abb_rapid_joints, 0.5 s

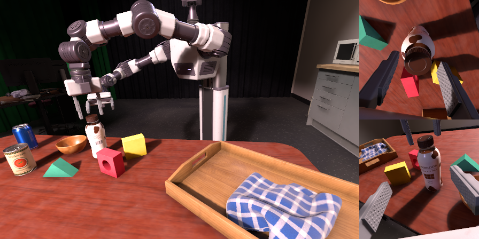R joints 65 43 -83 85 -15 31 -120, 602 -39 166, 21 95 -23, 98 -21 1, 95. L joints 108 -4 -138 45 -64 46 -129, 658 98 180, 0 0 -100, -100 1 0, 60. Torso joints 661. Camera 719 794 373, -52 -77 -35, -82 58 -5
T_ROB_R: MoveAbsJ [65.5,43.0,-83.5,85.3,-14.9,30.7,-119.5], vmax, fine, tool0;
T_ROB_R: g_MoveTo 95.5;
T_ROB_L: MoveAbsJ [107.7,-3.5,-138.3,45.1,-64.2,46.3,-128.7], vmax, fine, tool0;
T_ROB_L: g_MoveTo 60.1;
Set_torso [660.9];

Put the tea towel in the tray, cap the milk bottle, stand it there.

T_ROB_R: MoveAbsJ [65.3,44.7,-83.4,86.5,-15.1,31.6,-119.6], vmax, fine, tool0;
T_ROB_L: MoveAbsJ [105.8,-3.1,-137.8,45.4,-62.8,44.2,-127.8], vmax, fine, tool0;
